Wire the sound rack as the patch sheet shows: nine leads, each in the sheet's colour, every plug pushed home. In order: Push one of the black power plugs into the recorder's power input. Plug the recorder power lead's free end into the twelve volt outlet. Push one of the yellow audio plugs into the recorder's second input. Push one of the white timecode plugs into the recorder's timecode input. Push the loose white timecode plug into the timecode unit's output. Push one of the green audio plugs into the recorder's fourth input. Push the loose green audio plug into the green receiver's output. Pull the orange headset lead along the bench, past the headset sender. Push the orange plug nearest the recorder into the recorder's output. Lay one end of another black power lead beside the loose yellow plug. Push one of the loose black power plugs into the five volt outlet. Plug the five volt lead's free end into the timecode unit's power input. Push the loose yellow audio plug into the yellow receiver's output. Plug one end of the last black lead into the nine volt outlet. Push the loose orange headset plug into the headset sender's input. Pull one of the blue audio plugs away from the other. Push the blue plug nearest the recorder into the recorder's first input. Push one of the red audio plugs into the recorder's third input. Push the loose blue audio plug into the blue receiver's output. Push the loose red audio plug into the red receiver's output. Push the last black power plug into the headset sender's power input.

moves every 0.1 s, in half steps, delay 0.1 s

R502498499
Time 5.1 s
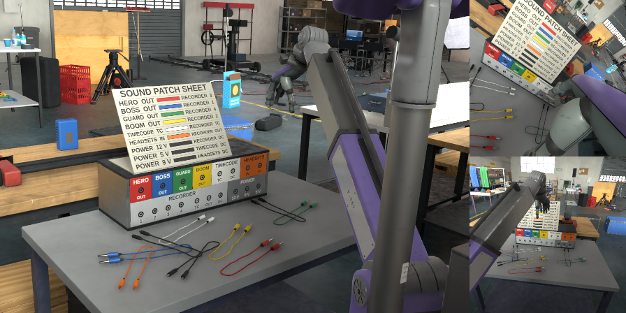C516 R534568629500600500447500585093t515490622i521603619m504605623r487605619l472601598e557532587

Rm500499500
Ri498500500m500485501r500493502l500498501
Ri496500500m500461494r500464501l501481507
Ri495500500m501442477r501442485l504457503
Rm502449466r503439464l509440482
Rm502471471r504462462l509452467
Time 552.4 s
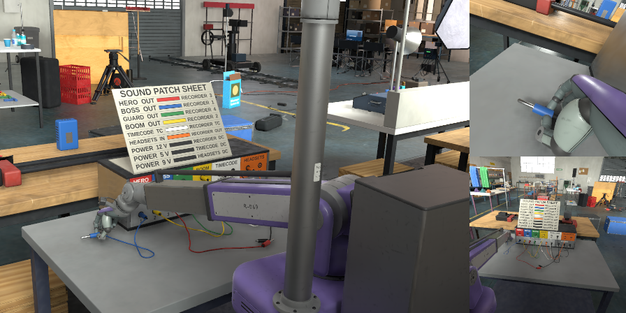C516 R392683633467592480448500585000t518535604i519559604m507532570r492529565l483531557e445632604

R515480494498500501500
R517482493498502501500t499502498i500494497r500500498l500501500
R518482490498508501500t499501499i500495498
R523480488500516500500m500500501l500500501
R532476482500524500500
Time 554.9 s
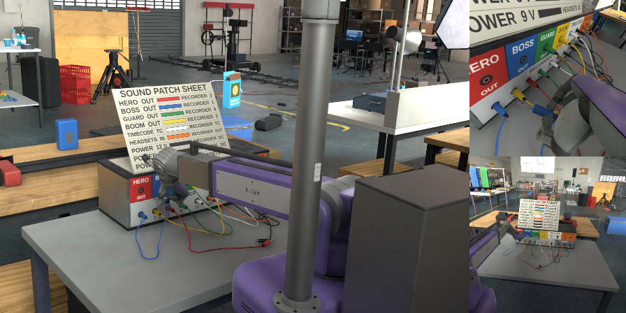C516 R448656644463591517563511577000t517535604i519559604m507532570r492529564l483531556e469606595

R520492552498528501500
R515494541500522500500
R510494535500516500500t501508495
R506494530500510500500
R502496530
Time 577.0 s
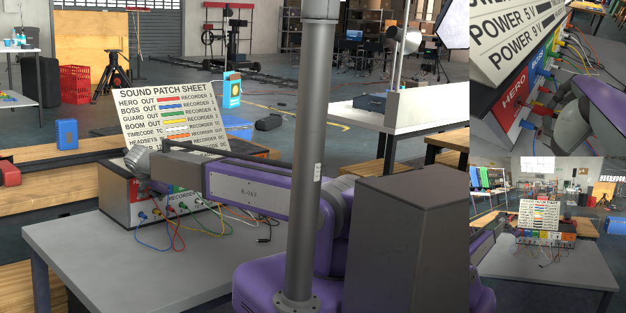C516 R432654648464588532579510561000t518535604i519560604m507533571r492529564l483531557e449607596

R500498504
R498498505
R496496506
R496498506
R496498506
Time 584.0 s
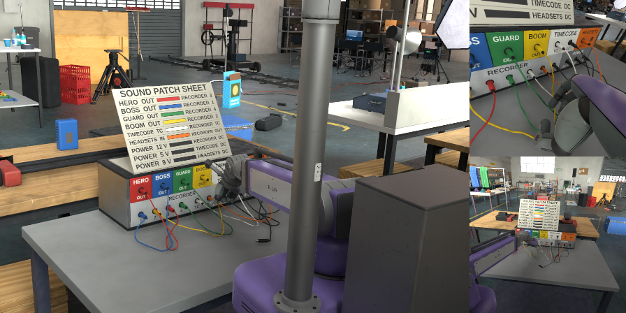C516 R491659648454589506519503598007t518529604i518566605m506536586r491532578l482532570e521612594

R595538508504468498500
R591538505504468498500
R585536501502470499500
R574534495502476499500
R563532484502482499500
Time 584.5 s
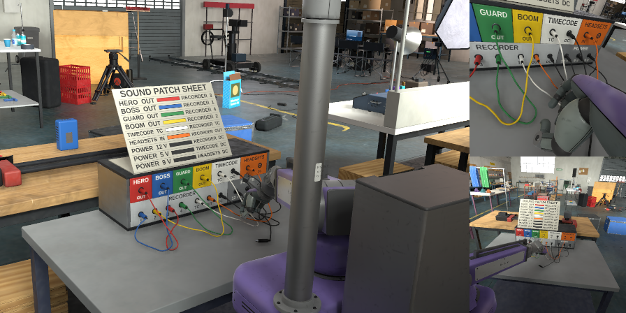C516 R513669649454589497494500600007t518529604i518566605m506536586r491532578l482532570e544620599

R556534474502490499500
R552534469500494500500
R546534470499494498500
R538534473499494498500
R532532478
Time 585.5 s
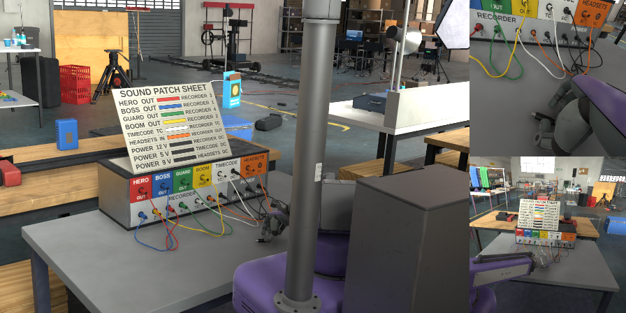C516 R529683639455589494486500599007t518529604i518566605m506536586r491532578l482532570e558631591

hold
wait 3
R497500499
hold
hold
hold
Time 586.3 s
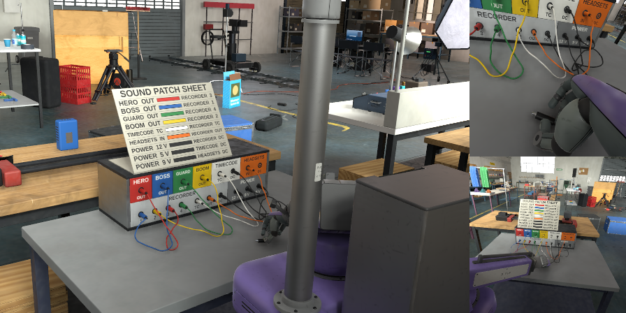C516 R529683639455589494486500599007t518529604i518566605m506536586r491532578l482532570e558631591

R500502500
R503506501
R503508501500498500500
R500508500
R500508500
R503508501
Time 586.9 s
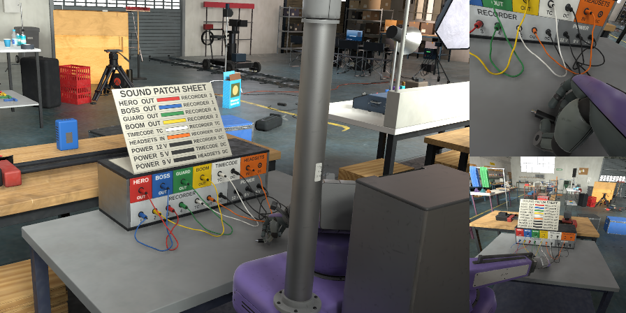C516 R529685639455589494486500599007t518529604i518566605m506536586r491532578l482532570e558633592

R503508501
R500510500
R499510498
R499508498
R500498500
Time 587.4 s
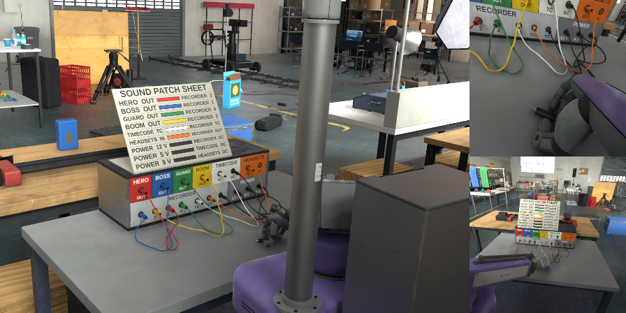C516 R529687639455589494486500599006t518530604i518566604m506536586r491532578l482532570e558635592

R500498500
Ri500500501
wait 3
Rt500502500i500498500
Rt500505500i501495499
hold
Ri501495499
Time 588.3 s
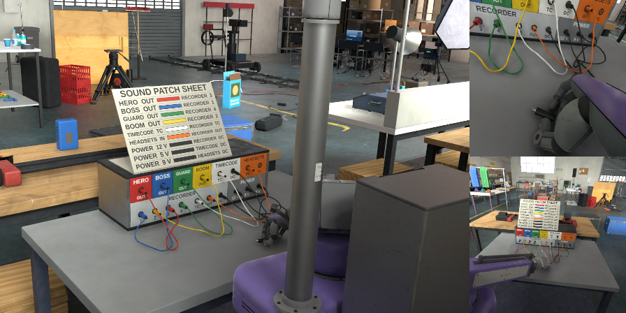C516 R529687639455589494486500599002t518532604i518563605m506536586r491532578l482532570e558634592

Ri501495499
Rt500501500
Rt500501500i500496499
Rt500500499i500499500
Rt500503497i500497498m500499496r500499496l501499497
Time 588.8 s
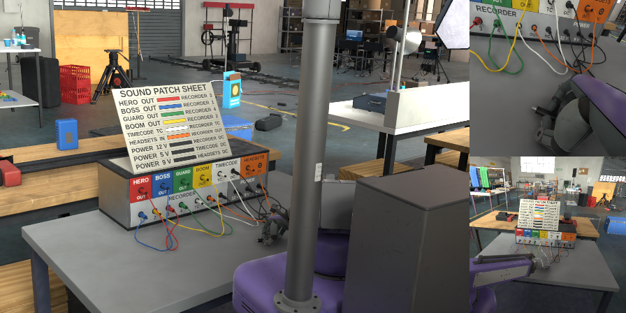C516 R529687639455589494486500599000t518534605i519558604m506536586r491532578l482532570e558634592

R499502498m500498496l502499496
Rt500504498i500496498m500498496r500499496
R500502500i501496498m500498496r500499496l502499496
Rt500503499m500498496r500499496l501499496
Rm500499496r500499496l501499496
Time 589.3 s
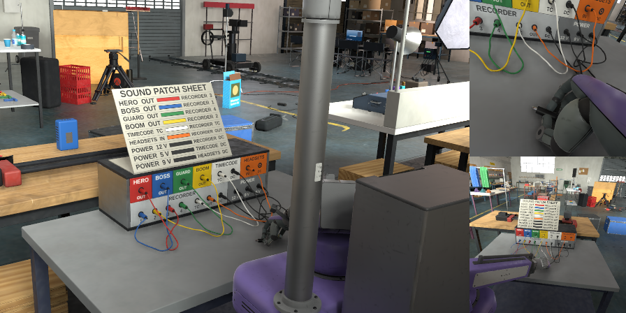C516 R529687639455589494486500599000t518536603i519558603m506534581r492530574l483531565e558635592

Rm500499496r500499496
R500500500m500499496r500499496l501500498
hold
Rm500500497r500500496l500501499
hold
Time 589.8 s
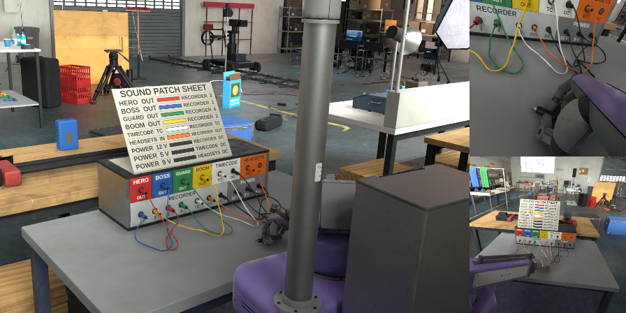C516 R529687639455589494486500599000t518536604i519558603m507533574r492529567l483531559e558635592

hold
Rt500504497i501494497m500500499r500500497
R500502500t500507496i501491495m500500499l501500500
Rt500508495i501490494m500500498r500500497l501500499
Rm500500497r500500497
Ri502491495r500500497l500500499
hold
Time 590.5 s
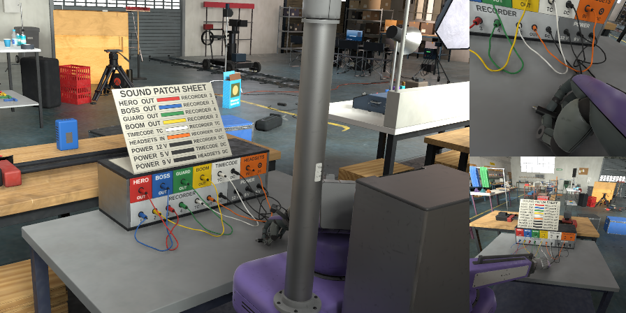C516 R529687639455589494486500599000t518537604i519557603m507533571r492529565l483531558e558635592

hold
R500494500
R500490500
R500486500
R500484500
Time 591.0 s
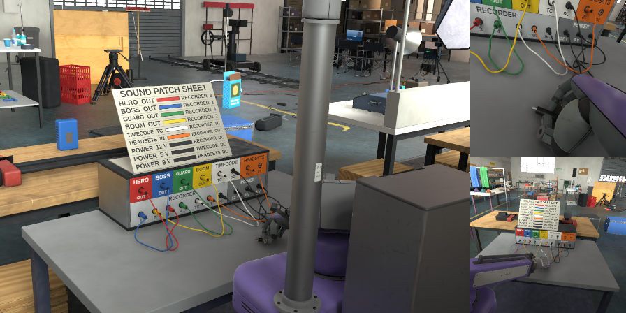C516 R529686639455589494486500599000t518537604i520557603m507533571r492529565l483531557e558633592

R500484500
R502484499
R503482501
R505482502
R508486503498502501500
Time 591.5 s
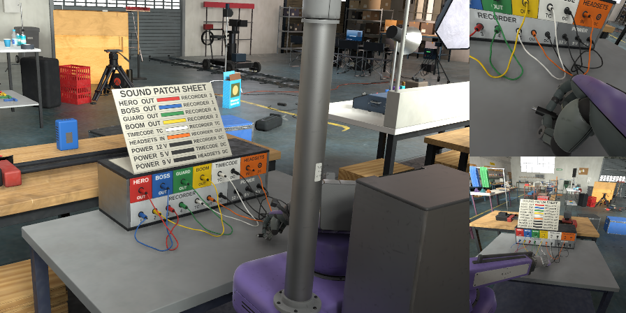C516 R529681639455589494486500599000t518537604i520557603m507533571r492529565l483531557e559630592

R511486506498504501500
R515484511498508501500
R522482515500512500500
R533480521498518501500
R542478528498522501500
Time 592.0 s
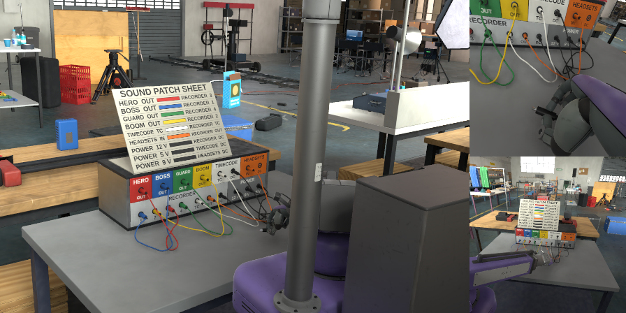C516 R534678643454589496494501600000t518537604i520557603m507533571r492529565l483531557e561627593

R542480532497526499500
R537484530497528499500
R533490525497528499500
R531492522498528501500t501509494i501492496m500500499
R528494521498528501500
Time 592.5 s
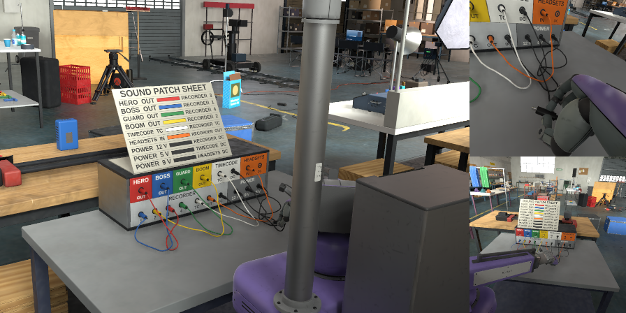C516 R543674650454589505517504598000t518537604i520557603m507533570r492529565l483531557e563624596

R524494520497526499500
R520496517499522498500
R517496514500518500500
R515498509500514500500
R509496507499510498500
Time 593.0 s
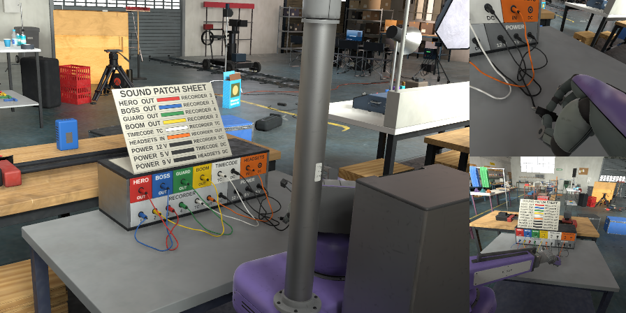C516 R548673655455589512535505594000t518537604i519557603m507533570r492529565l483531557e563623597

hold
R501498502
hold
hold
hold
B501496500
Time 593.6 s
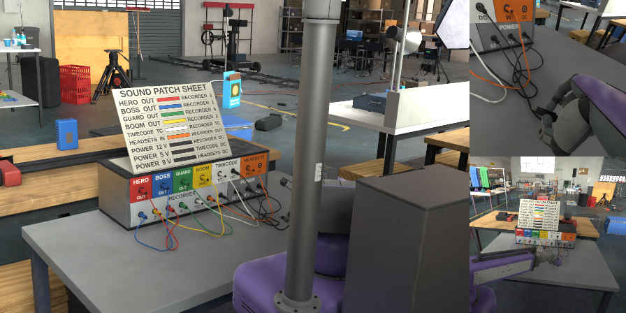C516 R549673655456589512537505593000t518537604i519557603m507533570r492529565l483531557e562622598

B502486500
B504471500
B507457500
B509448500
B509444500
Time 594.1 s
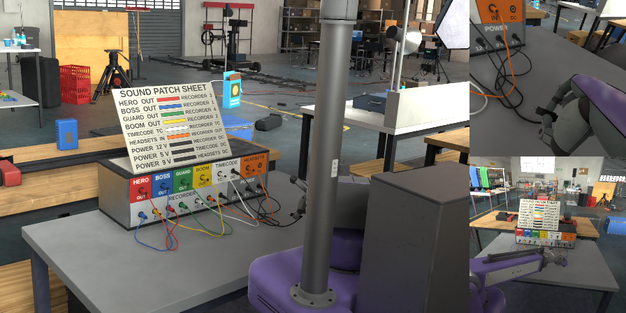C516 R562673666456589512537505593000t518537604i519557603m507533570r492529565l483531557e576622609

B508446500
B507453500
B506463500
B504477500
hold
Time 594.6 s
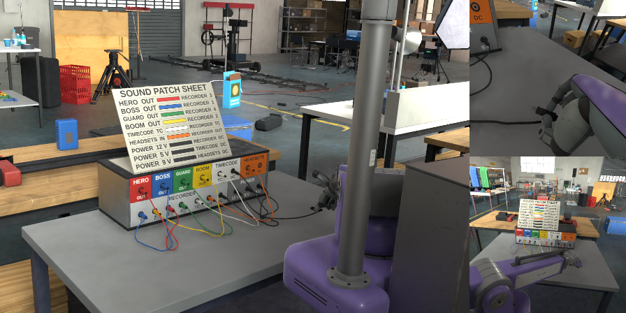C516 R580673681456589512537505593000t518537604i519557603m507533570r492529565l483531557e593622623

hold
hold
R502500499
hold
hold
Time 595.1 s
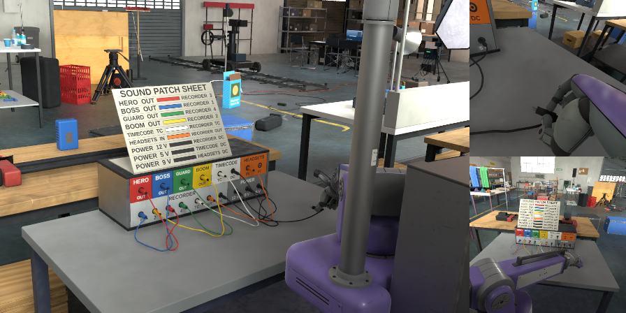C516 R579673681456589512537505593000t518537604i519557603m507533570r492529565l483531557e593622624

R496494506500504500500
R491490515500506500500
R483484527500512500500
R474480535498516501500
R465474550498522501500
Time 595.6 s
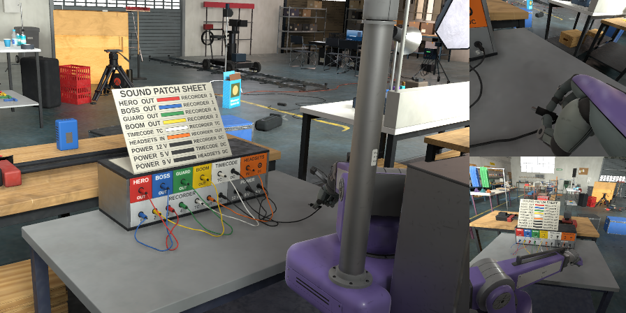C516 R576670686457589515544506590000t518537604i519557603m507533570r492529565l483531557e588620627

R458470559498526501500
R455466567501530502500
R449464569501530502500
R448468568499528503500
R447474564498526501500
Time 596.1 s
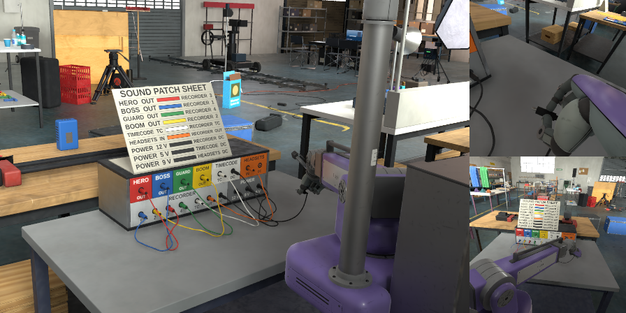C516 R565663703461589524564508577000t518537604i519557603m507533570r492529565l483531557e572614643

R449478563498520501500
R448480561501512502500
R451480558501508502500
R450478556501508502500
R449482554499508503500
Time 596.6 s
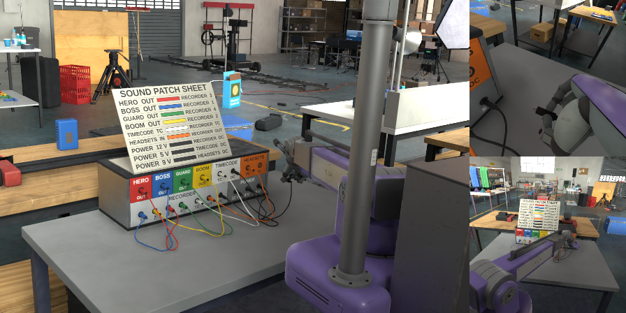C516 R552658718463589527572509568000t518537604i519557603m507533570r492529565l483531557e558610659

R448484552499508503500
R453484548499508503500t502509493
R460484543501508502500
R469488535500506500500
R473490529
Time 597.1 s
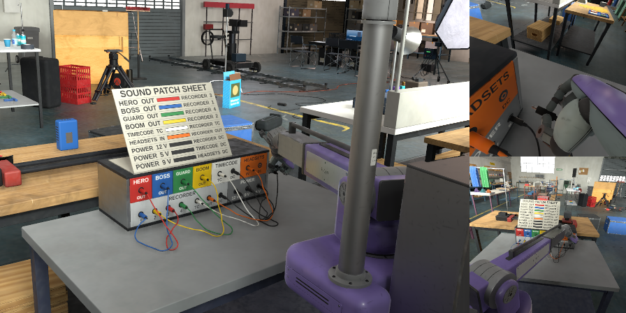C516 R540655730464589529577511563000t519537604i519557603m507533570r492529565l483531557e546607671

R478492525
R480494524
R483496520
R486496517
R493496509
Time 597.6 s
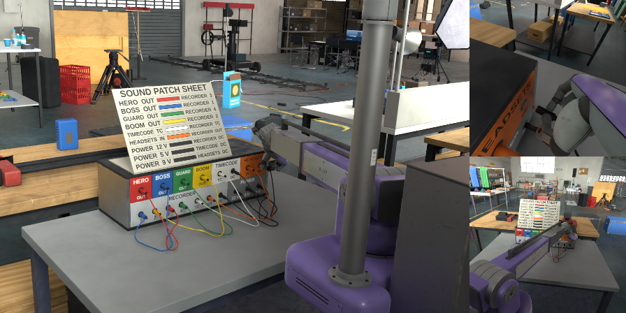C516 R535654736464589529577511563000t519537604i519557603m507533570r492529565l483531557e541606677

hold
R502498499
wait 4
R503496497
hold
hold
hold
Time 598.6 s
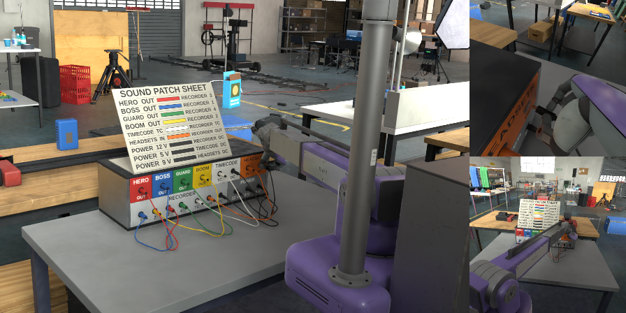C516 R535654737464589529577511563000t519537604i519557603m507533570r492529565l483531557e541606678

hold
R500496500497498497500
R497496499494494496500
R497496499491492495500
R497496499493492494500
R497496499496494495500
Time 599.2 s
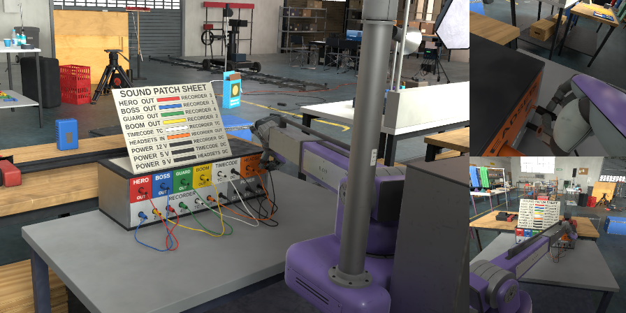C516 R534653737466591523574511566000t519537604i519557603m507533570r492529565l483531557e541605680

R497498499
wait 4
R502498499
R503498501
R502498504t499509493
R499496503
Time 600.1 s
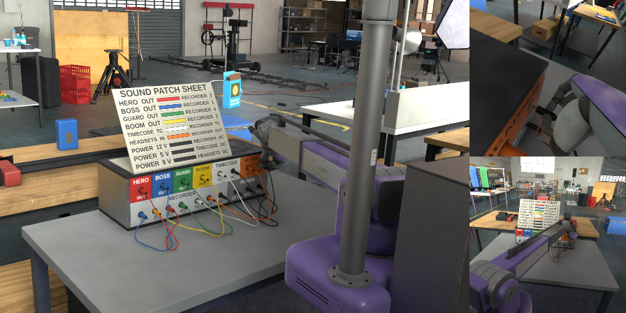C516 R534654737467592522574511567000t519537604i519557603m507533570r492529565l483531557e540605681

R497496503
R496496502
R497498503
R497498503
R495498504
